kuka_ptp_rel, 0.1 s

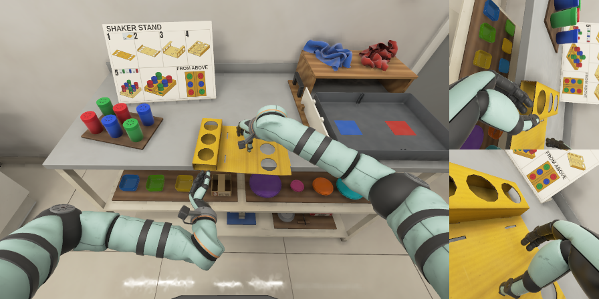R joints 60 31 -51 80 55 -70 55, 619 -68 856, 7 1 -100, 93 35 7, 61, tips 12 3 105, 18 76 105, 3 77 106. L joints 52 28 -90 106 10 -121 -74, 475 55 870, 91 -31 28, -41 -56 72, 12, tips 13 -27 104, 17 -51 105, 3 -52 105. Torso joints 245. Base. Head 0 42. Camera 142 0 1367, 65 0 -76, 0 -100 0

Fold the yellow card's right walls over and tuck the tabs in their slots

R: PTP_REL {A1 -2.28, A2 1.42, A3 0.25, A4 4.10, A5 -4.05, A6 -0.34, A7 3.11}
R: GRIP(60.7)
L: PTP_REL {A1 -0.82, A2 1.65, A3 1.06, A4 1.85, A5 -3.07, A6 4.23, A7 6.42}
L: GRIP(11.7)
